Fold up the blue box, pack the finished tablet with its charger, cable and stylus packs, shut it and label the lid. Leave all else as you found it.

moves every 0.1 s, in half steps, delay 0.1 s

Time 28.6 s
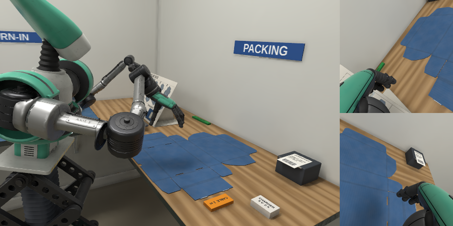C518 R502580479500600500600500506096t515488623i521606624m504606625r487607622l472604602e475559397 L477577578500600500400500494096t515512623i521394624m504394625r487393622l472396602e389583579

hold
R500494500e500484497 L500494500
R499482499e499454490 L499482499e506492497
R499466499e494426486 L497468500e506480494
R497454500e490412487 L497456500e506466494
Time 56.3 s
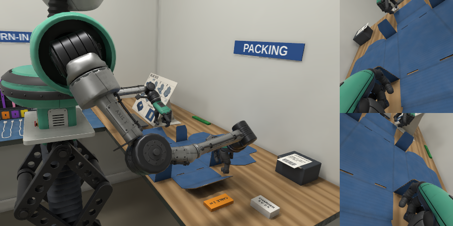C518 R554613451500600507482493598028t517517607i516577608m506543574r490540566l479539560e490566382 L496613557507600497428507569029t517483607i516422607m506456574r491460566l478460560e404566542

R473532439 L432526509t499500500
R470548462 L452546497
R479552490 L479554490
R486548514 L503550483
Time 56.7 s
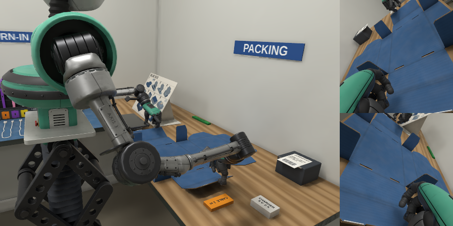C518 R549618440499600509482491598029t516517607i516577608m506543574r490540566l479539560e484568373 L483618558508599494427510568029t516483607i516423607m506456574r491460566l478460560e392568541

R487540530 L518540473
R482526538 L524524462
R475510543 L524510456
R476494541 L520496457
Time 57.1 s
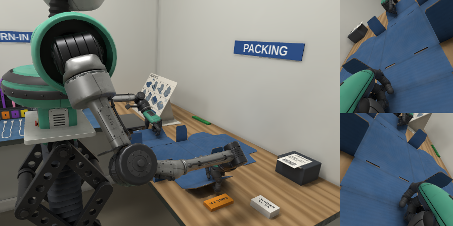C518 R545627444499600509481491598029t516517607i516577608m506543574r490540566l479539560e482570377 L486626553508599494427510568029t516483607i516423607m506456574r491460566l478460560e393570538

R478484534501500501500 L517486463
R480482531 L515484467
R485478527 L514478472t503500500
R486472526 L514472472
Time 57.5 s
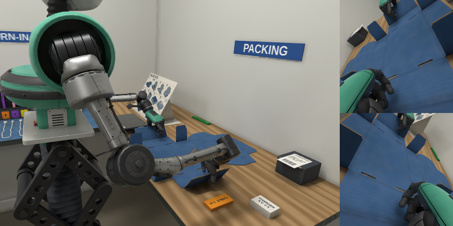C518 R542623451499600509481491598029t515517607i516577608m506543574r490540566l479539560e481571378 L489623547508600495427510568029t514483607i516423607m506456574r491460566l478460560e394571537

R487462521 L514464472
R486460523 L514462472
R485462527 L515464470
R482466533l500499500 L517466466l500501500
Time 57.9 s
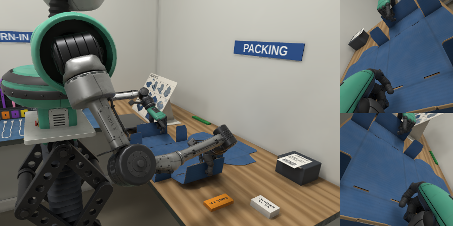C518 R539616455499600509481491598031t515515608i516577608m506543574r490540566l479540560e481571378 L492616542508600495427509568031t516486607i516423607m506456574r491459566l479460560e394571537

R479470538t502504499 L520470460497500500500t502496499
R490474518t503506498 L507476482t503494498
R517478472t503508497 L482480527t504492497l500502499
R535472439t503508497 L465472564t504492497
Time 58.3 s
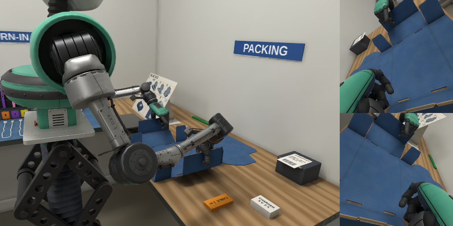C518 R537609459500600508481492598033t514512609i516577608m506543574r490540566l479540560e482571379 L494609537507600495428508569033t514487608i516423607m506456574r491460566l479460560e396570537

R537446438t502505497 L469444568
R520430474 L492428534l500499500
R500430525t500500499 L524430487t499500500
R486444568t499499500 L551446452t499501500
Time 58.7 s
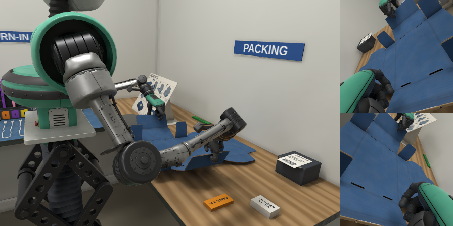C518 R543599450499600510482490598025t518520605i516577608m506543574r490540566l479539560e485567374 L489599548508599494427510568025t518480605i516423607m506456574r491460566l479462559e393567543

R481462593t499498501e520504559 L569462433t499502500e562506486
R485476583t499497501 L561474439t499502500
R490488547 L535486465
Lt499502500
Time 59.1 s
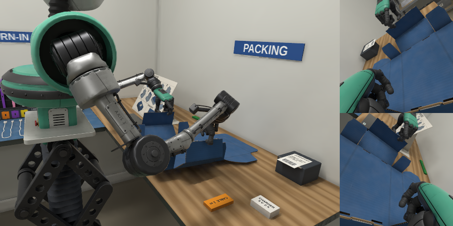C518 R540591466499600509482491598027t517518606i516577608m506543574r490540566l479539560e490567384 L501591537507600494427510568027t517482606i516423607m506456574r491460566l479461559e404567541

Lt499502501
hold
R500500500
hold
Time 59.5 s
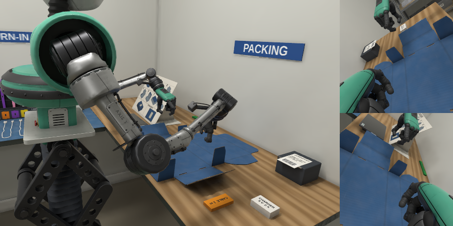C518 R539590467499600509482491598028t517517606i516577608m506543574r490540566l479539560e490567385 L502590535508600494427510568029t516483607i516423607m506456574r491460566l479461559e405567541

Lt501501503i500497505
Lt502508511i499489513
Lt502517516i498479516
Lt500524512i500478510
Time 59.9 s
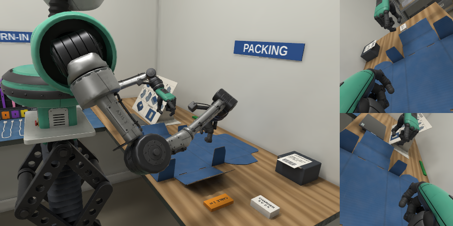C518 R540590467499600509482491598028t517517606i516577608m506543574r490540566l479539560e490567385 L502590536508600494427510568034t517486611i515418614m506456574r491460566l479461559e405567541

Lt499520505i501488503
Lt498510500i501494499
Lt498504499
hold
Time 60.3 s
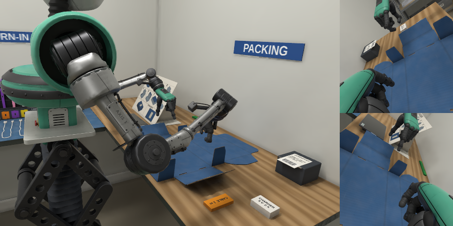C518 R539590467499600509482491598028t517517606i516577608m506543574r490540566l479539560e490567385 L502590536508600494427510568069t517510624i515396624m506456574r491460566l479461559e405567541

hold
Rt499499500
Rt500497504i499503505
Rt503491513i498512514
Rt500482516i499522515
Rt497477512i501523509
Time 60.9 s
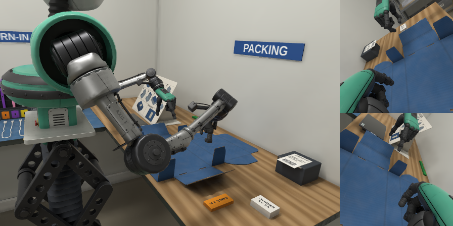C518 R539590467499600509482491598034t517514612i515582615m506543574r490540566l479539560e490567385 L502590536508600494427510568071t515512623i515394624m506456574r491460566l479461559e405567541

Rt498482504
Rt499490500
Rt500495499i500501500
hold
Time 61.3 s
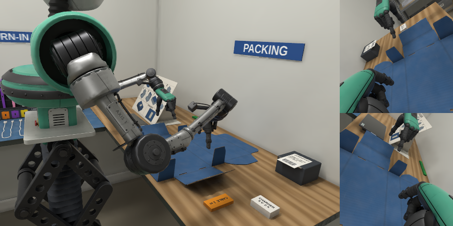C518 R539590467499600509482491598069t516490624i515605624m506543574r490540566l479539560e490567385 L502590536508600494427510568071t515512623i515394624m506456574r491460566l479461559e405567541

hold
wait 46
R523506517500498494500t500505501i500495501 L518506507506504497500t500490502i500511502
R548512534500494489500t500510501i500490501 L538510513508506494500t500484502i500517502
R560514542499492487500t500513501i500488501 L548512514511508494500t500484501i500516501
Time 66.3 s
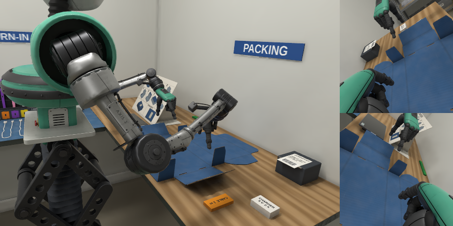C518 R541591468500600509481491598069t515489623i515603625m506543574r490540566l479539560e491567386 L503591536508600495428509569068t515510623i515397624m506456574r491460566l479461559e406567541

R557516539499492487500t500513500i500491499 L550512513513508493500t500489500i500512500
R554514539499492487500t500512500i500491499 L548512514513508493500t500490500i500511500
R554514539500492486500t500513500i500489500 L545514511511508494500t500488500i500512500
R547528535499494487500t500513500i500487500 L533526510510506496500t500488500i500512500
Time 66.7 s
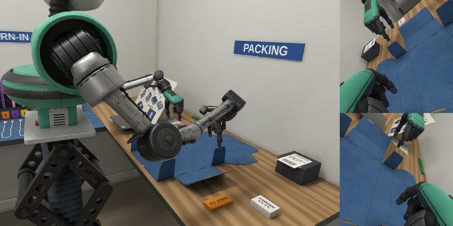C518 R553594477508599508475494597046t515505624i515588625m506543574r490540566l479539560e498562396 L514594539513599503432507573040t515492625i515417625m506456574r491460566l479461559e415564541

R540542525499496490500t500512500i500488500 L521536507507504496500t500490500i500505500
R524544515t500510500i500490500 L511542506t500492500i500505500
R511538506t500501500i500495500 L507540504t500498499i500506499
R503536500t500501500i500495500 L504538501t501486496i502520495m500500497r500500497l500500498
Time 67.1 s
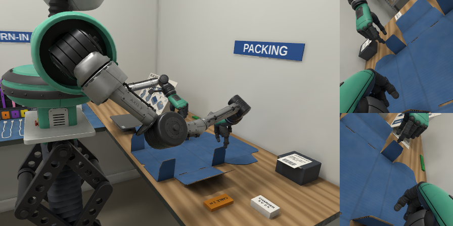C518 R562601482513599508471496596023t515520624i515573625m506543574r490540566l479539560e501559405 L519600541515599507435504576022t515479625i515427626m506456574r491460566l479461559e419564539

R501534501t500503500i500495500 L503534500t500497500i500503500m500500501r499500500l501500500
R501524501501500499500 L501522501t499498501i499500501m500500501l500500501
R501510501t500505500i500495500 Lt500501501i499497502l500500501
Rt500505500i500495500 Lt500497501i500502501
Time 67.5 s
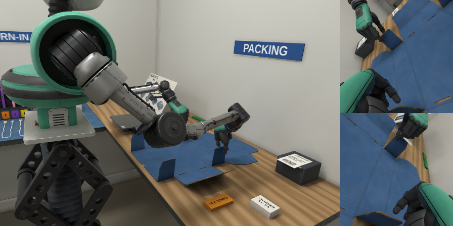C518 R562608483514599508471496596018t515523624i516568626m506543574r490540566l479539560e500559406 L520607542515599507435504576012t515473624i516435625m506457574r490460566l479461559e420565538

R500498500t500505500i500495500 Lt500495500i500504500
Rt500505500i500495500 Lt500495500i500505500
Rt499505500i500495500 L500500500t500495500i500505500
Rt499505500i500494500 Lt500495500i501505500
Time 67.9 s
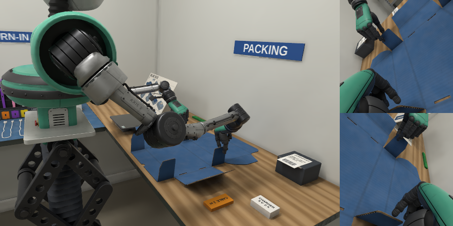C518 R563608483514599508471496596009t515529624i516562626m506543574r490540566l479539560e500559406 L520607542515599507435505576006t515469624i515438625m506457574r490460566l478461560e420565538

Rt500505500i501494500 Lt500496500i501505500
Rt500505500i501494500 Lt500495500i501505500
Rt500505500i501494500 Lt500495500i500505500
Rt500505500 Lt499495500i500505500
